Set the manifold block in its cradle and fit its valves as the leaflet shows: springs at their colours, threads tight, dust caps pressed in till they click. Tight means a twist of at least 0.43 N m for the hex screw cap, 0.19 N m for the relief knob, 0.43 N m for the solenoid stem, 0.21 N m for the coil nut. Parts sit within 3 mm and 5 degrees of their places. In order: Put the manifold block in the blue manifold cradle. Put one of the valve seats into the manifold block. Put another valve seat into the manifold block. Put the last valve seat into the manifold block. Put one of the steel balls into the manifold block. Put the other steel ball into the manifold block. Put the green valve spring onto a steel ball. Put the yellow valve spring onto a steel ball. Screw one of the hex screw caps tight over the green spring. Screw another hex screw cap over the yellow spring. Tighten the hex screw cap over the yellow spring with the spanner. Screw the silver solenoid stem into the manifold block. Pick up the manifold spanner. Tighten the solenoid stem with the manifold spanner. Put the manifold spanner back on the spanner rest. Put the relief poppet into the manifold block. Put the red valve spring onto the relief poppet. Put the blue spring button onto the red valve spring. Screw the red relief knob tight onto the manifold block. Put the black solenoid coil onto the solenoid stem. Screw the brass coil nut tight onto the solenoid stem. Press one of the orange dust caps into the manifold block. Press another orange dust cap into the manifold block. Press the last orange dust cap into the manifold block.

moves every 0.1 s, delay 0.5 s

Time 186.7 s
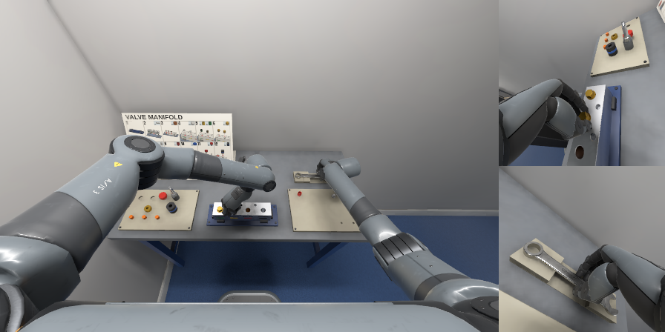C552 R587683383500600500503500600016t517531624i525564625m506564625r487540566e583609273 L484670332500600500579500562017t518471624i525438625m506436624r486457556e443572310 E500552

L498500499500445499500e463502492
Rr500501497 L499499499500446499500
L500499499500446499500e457497487
L500500499500446499500
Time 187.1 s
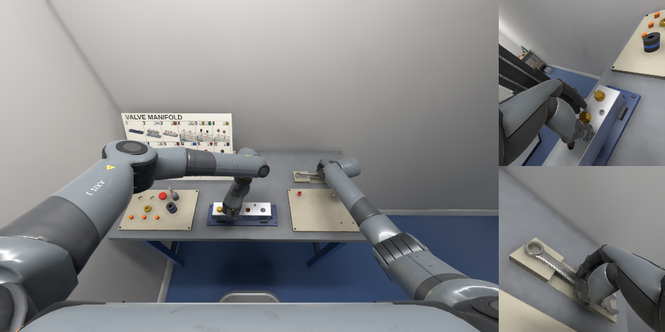C552 R587683382500600500503500600015t517532623i525563624m506563624r487540561e583609272 L484670332500600500535500594032t517478624i526428625m506429625r487459562e439574309 E500552

Rt502516495r500501499 L500500499500446499500e456492481
L500499499500449499500
L500499499500454499500e471485487
L501500499501459499500e481478494
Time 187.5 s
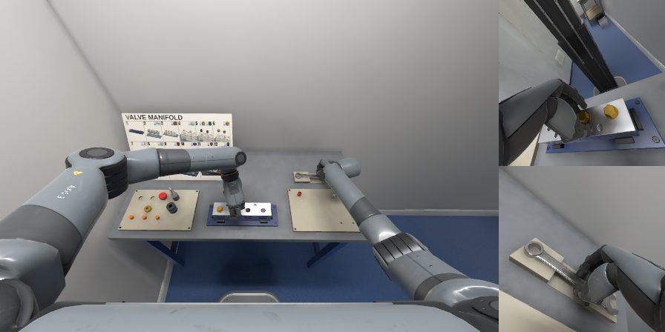C552 R587684382500600500503500600015t516532623i525563625m506563624r487541558e583609272 L484671332499600500457499590032t517478624i526429625m506429625r487459566e424576306 E500552

L501500499501467499500
L501499499500474499500e489492494
L502499498500477499500e484512483
L502500497501478499500
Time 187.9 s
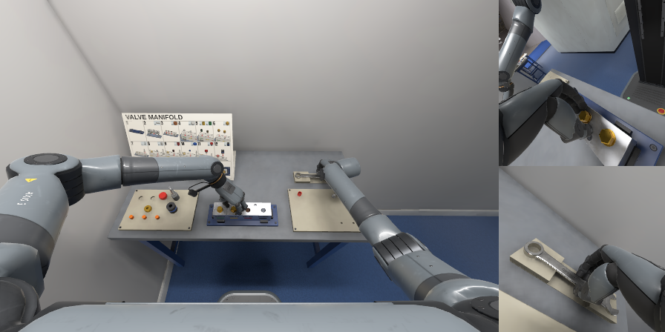C552 R587683382500600500503500600015t516532623i525563625m506563624r487542557e583609273 L484670332499600500406499534032t517478624i526429625m506429625r487459566e407572299 E500552

L501500497501476499500
L501500498501469499500
L500500500501462500500
L501499500501456500500
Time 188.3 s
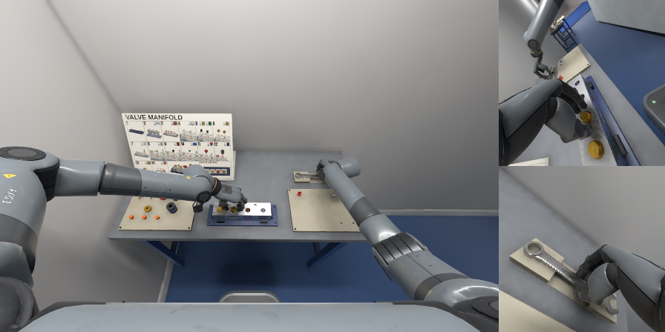C552 R587684382500600500502500600015t516532623i525563625m506563624r487542557e583609273 L483671332499600499400499492032t517478624i526429625m506429625r487459566e401566296 E500552

L501499501502450500500
L500499501502446500500e530553456
L500499501501445501500
L501500501501445501500
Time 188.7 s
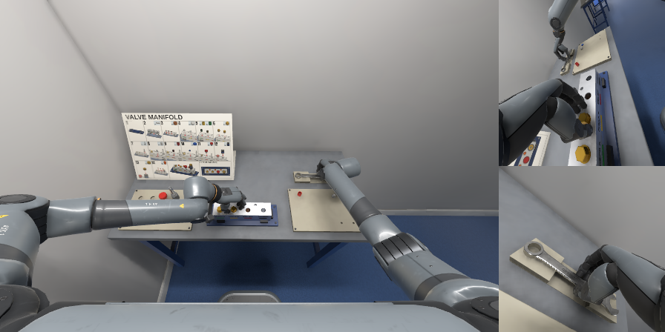C552 R588683382500600500503500600015t516532623i525563625m506563624r487542557e584609272 L485671331500600499414499449032t517478624i526429625m506429625r487459566e394581282 E500552

L501500500501445501500e555533485
L501500500501445501500
L501499500500446501500
L501499499500458501500e549511502
